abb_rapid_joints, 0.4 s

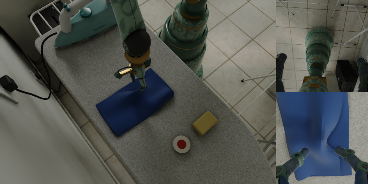R joints 28 127 -69 115 -76 32 1, 192 -491 941, 18 -12 -98, -97 12 -19, 32, tips 0 -22 97, 0 21 97. L joints 108 13 -72 91 -75 110 -8, 357 -25 1144, 0 0 -100, 0 -100 0, 83, tips 0 50 96, 0 -49 97. Torso joints 386. Camera 383 -651 1533, -27 23 -94, 63 77 1
T_ROB_R: MoveAbsJ [28.2,126.6,-69.3,115.1,-76.2,32.2,0.5], vmax, fine, tool0;
T_ROB_R: g_MoveTo 31.7;
T_ROB_R: Set_thumb [0.0,-21.6,96.7];
T_ROB_R: Set_index [0.0,21.0,97.3];
T_ROB_L: MoveAbsJ [108.2,12.9,-72.3,90.6,-75.2,110.2,-7.5], vmax, fine, tool0;
T_ROB_L: g_MoveTo 83.2;
T_ROB_L: Set_thumb [0.0,49.7,96.4];
T_ROB_L: Set_index [0.0,-49.3,96.7];
Set_torso [385.9];

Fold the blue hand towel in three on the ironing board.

T_ROB_R: MoveAbsJ [22.3,121.9,-59.2,109.4,-73.9,47.0,-0.3], vmax, fine, tool0;
T_ROB_R: g_MoveTo 31.2;
T_ROB_R: Set_thumb [0.0,-20.8,96.7];
T_ROB_R: Set_index [0.0,21.6,97.3];
T_ROB_L: MoveAbsJ [108.2,13.0,-72.3,90.6,-75.2,110.2,-7.5], vmax, fine, tool0;
